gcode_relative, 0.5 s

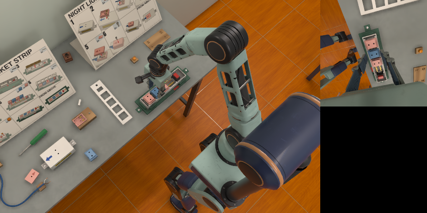R 434 14 85, 0 0 -100, 100 -1 0, 48. Base. Camera 26 489 1467, 23 -29 -93, -69 -72 6

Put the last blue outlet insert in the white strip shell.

G91 G1 X-2.4 Y94.1 Z2.4 A0.0 B-0.1 C-0.5 S47.9
